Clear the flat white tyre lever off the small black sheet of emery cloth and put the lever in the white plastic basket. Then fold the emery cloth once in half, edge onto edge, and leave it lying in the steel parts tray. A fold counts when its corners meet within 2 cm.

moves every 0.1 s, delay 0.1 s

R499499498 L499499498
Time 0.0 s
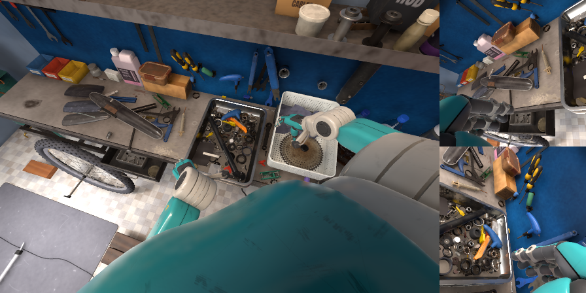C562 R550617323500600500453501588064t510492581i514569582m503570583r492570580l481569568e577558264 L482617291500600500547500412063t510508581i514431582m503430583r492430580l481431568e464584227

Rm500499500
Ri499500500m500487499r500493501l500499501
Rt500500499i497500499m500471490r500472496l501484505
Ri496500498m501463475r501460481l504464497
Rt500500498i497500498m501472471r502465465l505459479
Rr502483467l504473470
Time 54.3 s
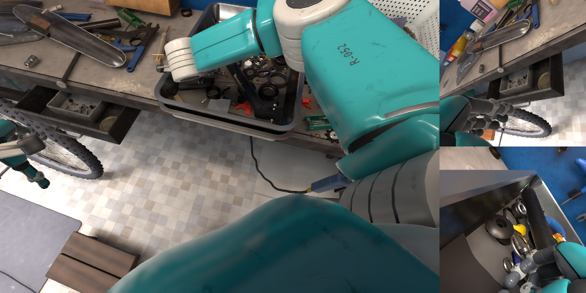C562 R491586347504598517529482594000t511524573i512537573m504529549r493526543l486526540e529531305 L440558277500600500547500412063t510508581i514431582m503430583r492430580l481431568e419553229

R501503499
R502503499500502500500
R502501500500505500500
R502500501500508500500
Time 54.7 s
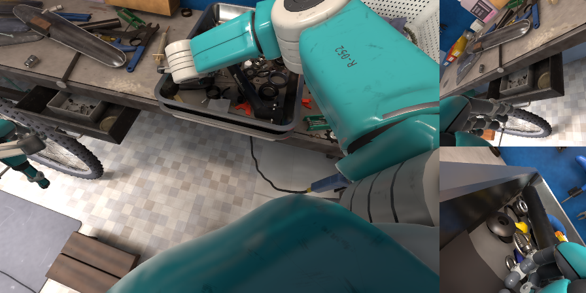C562 R491587347505598517531482593000t511525572i512537573m504529549r493526543l486526540e529532305 L440558277500600500547500412063t510508581i514431582m503430583r492430580l481431568e419553229

R503500502500509500500
R503500502500509500500
R503500501500509500500
R502498500501505500500
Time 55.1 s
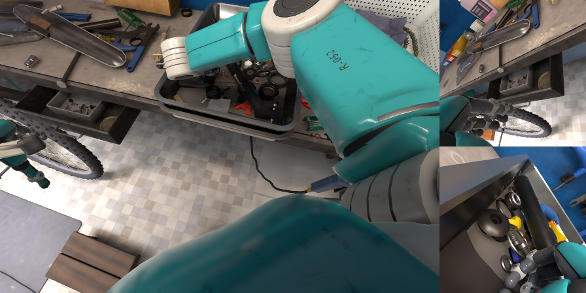C562 R492587348507598516543482589000t511525572i512537573m504529549r493526543l486526540e526533305 L440558277500600500547500412063t510508581i514431582m503430583r492430580l481431568e419553229

R502497499502502499500
hold
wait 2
Rt500505499i500495499
R501499499
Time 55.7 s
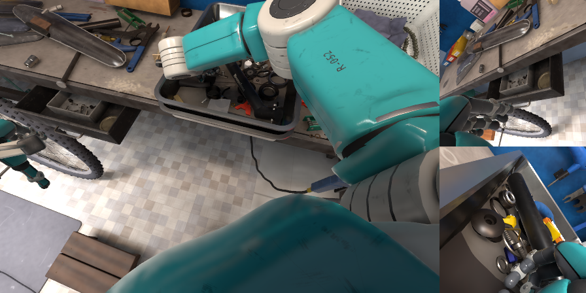C562 R493586348509598517546481587000t511524573i512537573m504529549r493526543l486526540e525533304 L440558277500600500547500412063t510508581i514431582m503430583r492430580l481431568e419553229

Rt500505500i501495499
Rt500504500i501496499
Rt500505499i501495498
Rt501506499
Rt501503498i500497498
Rt502507496i501494496m500500499r500500499l500500499
Rt502509494i502492494m500500498r500500498l500500498
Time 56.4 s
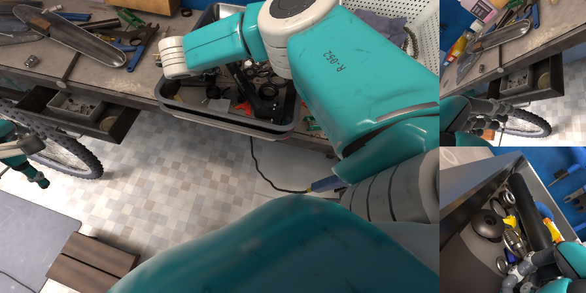C562 R493586348509598517546481587000t511528573i512534574m504529549r493526543l486526540e525533304 L440558277500600500547500412063t510508581i514431582m503430583r492430580l481431568e419553229

hold
Ri502492495m500500498r500500498l501500498
Rt502508495m500500498r500500498
Rm500500498l501500498
Rm500500498r500500498
Rm500500498
Rm500500498r500500498l500500498
Rm500500498
Rm500500498r500501499
Rl500501499
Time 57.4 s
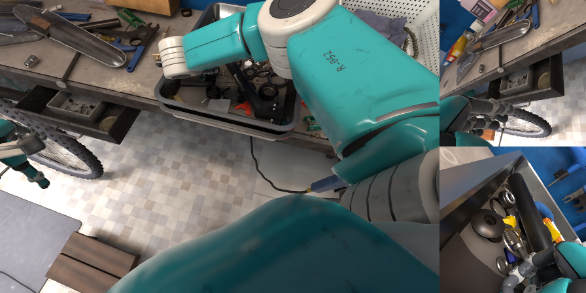C562 R493586348509598517546481587000t511528573i512534573m504529542r494527538l486526534e525533304 L440558277500600500547500412063t510508581i514431582m503430583r492430580l481431568e419553229

Rm500501499
Rm500501499r500501499
hold
hold
Rr499501500
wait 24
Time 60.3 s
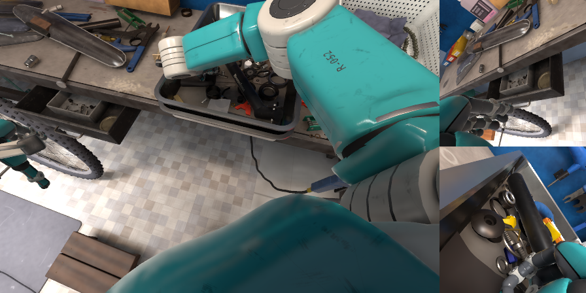C562 R493586348509598517546481587000t511528573i512534573m504530541r493528537l486527534e525533304 L440558277500600500547500412063t510508581i514431582m503430583r492430580l481431568e419553229

hold
hold
hold
hold
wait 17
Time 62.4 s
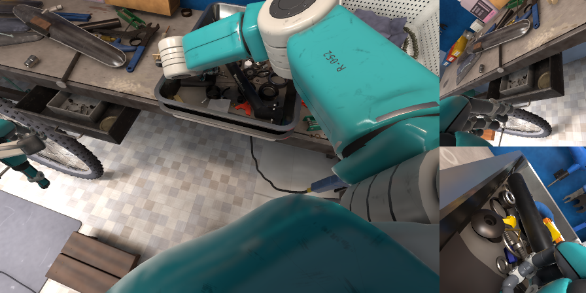C562 R493586348509598517546481587000t511528573i512534573m504530541r493528537l486527534e525533304 L440558277500600500547500412063t510508581i514431582m503430583r492430580l481431568e419553229

hold
hold
hold
hold
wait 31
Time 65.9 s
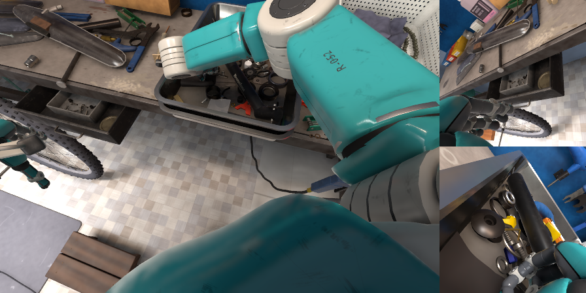C562 R493586348509598517546481587000t511528573i512534573m504530541r493528537l486527534e525533304 L440558277500600500547500412063t510508581i514431582m503430583r492430580l481431568e419553229

hold
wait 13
R501500499493500504500
R501500499486500507500
R501501498483500508500
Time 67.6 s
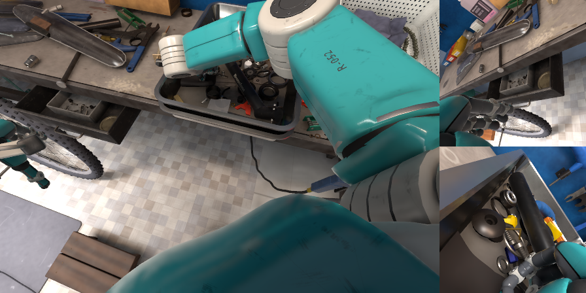C562 R492587348507599514546485587000t511528573i512534573m504530541r493528537l486527534e526533304 L440558277500600500547500412063t510508581i514431582m503430583r492430580l481431568e419553229

R501501498484499508500
R500500496485499508500t501505496i501495496m500500501r500500501l500500501
R498499495487500507500t501499498i500501498m500499504r500499504l501499504
R498499495489500506500t500493499i499507499m500498506r500498505l500499503
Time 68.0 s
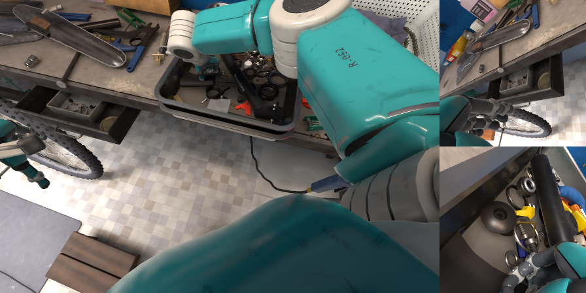C562 R492587347494599490546511588000t511528573i512534573m504530541r493528537l486527534e528533305 L440558277500600500547500412063t510508581i514431582m503430583r492430580l481431568e419553229

R499498495492500505500t500494500i499506500m500499506r500499503l500499504
R499498495495500503500t500491501i499508501
R500499495i499506501r500500501
R500499495t500493500i499507500m500500501
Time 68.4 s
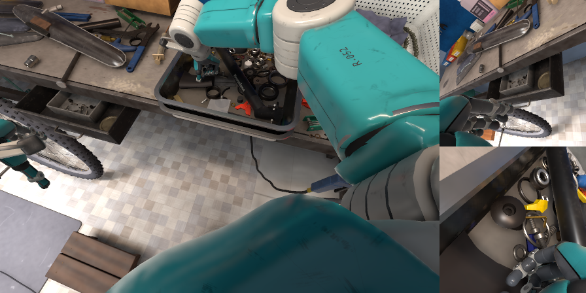C562 R490587345487597477545526586004t511521572i512541572m504528548r493527542l486526538e528534305 L440558277500600500547500412063t510508581i514431582m503430583r492430580l481431568e419553229

R500499496t500496500i499506501r500500501
R500499496501500499500t500494500i499509500r500500501
R500499495502500499500i499509500
R500499495503500499500t499494500i498511500
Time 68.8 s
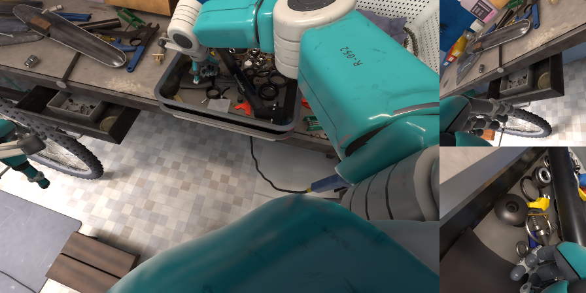C562 R490586344488597478545525586012t511515572i511546572m504528549r493527543l486526539e528533305 L440558277500600500547500412063t510508581i514431582m503430583r492430580l481431568e419553229

R499499495504500498500t499495500i499509500
R499500496505500497500t499495500i499509500
R500501496506500497500
R500501496507500497500e494498500
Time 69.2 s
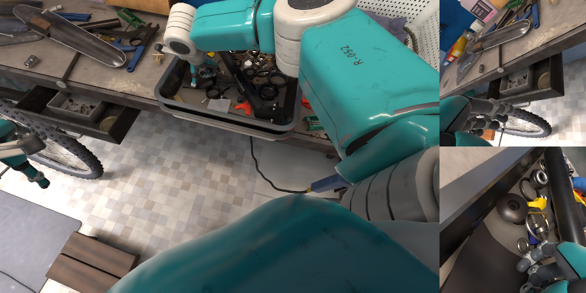C562 R489586343491598485546518587025t510509572i510558572m504528549r493527543l486526539e528533305 L440558277500600500547500412063t510508581i514431582m503430583r492430580l481431568e419553229

R501502497508501496500t500499500
R501502498508500496500t500503500i500498501
R501502499508500496500t500506499i501492500m500500498r500500499l501500499
R501501499508500496500t500507499i501491500r500500498l501500498
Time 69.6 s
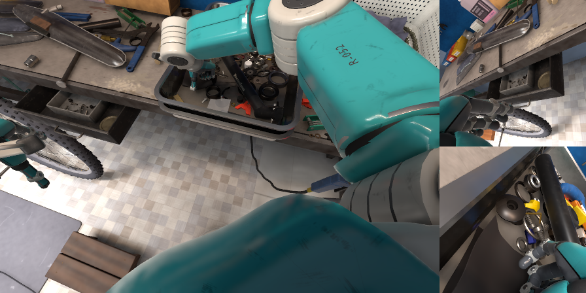C562 R489587343496600495546506588026t510508572i509560572m504528549r493527543l486526539e527532305 L440558277500600500547500412063t510508581i514431582m503430583r492430580l481431568e419553229

R501501498506500497500m500500498
R501500498504500498500t501505500i501495500m500500498r500500498
Rt501505500i500496500m500500498r500500498l500500498
R501500499t501503500i500498500m500500498
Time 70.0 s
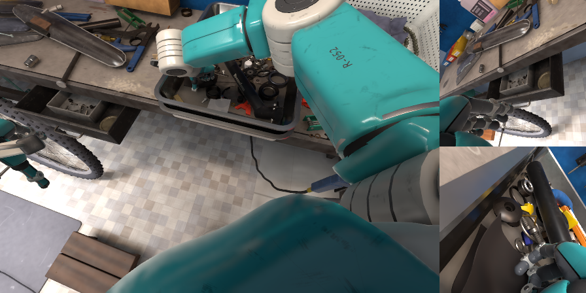C562 R489587343501600504547496588016t510514571i510551572m504528546r493527541l486526537e526532305 L440558277500600500547500412063t510508581i514431582m503430583r492430580l481431568e419553229

hold
Rr500501500l500501500
Rt500499501i500500501m500500501l500500501
R501499499t500501500i500499500r500500501
R501494499t501504500i501496500
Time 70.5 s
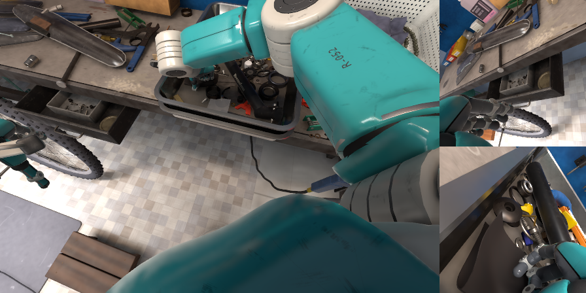C562 R489587343502600504546496588012t511517571i511549572m504528545r493527540l486526536e526532305 L440558277500600500547500412063t510508581i514431582m503430583r492430580l481431568e419553229

R501488499t500503500i500497500m500501499r500500499
R501485498t500502500r500500499
R500485498501498501500
R499486497505495502500t500498500i500501500m500500501r500500501
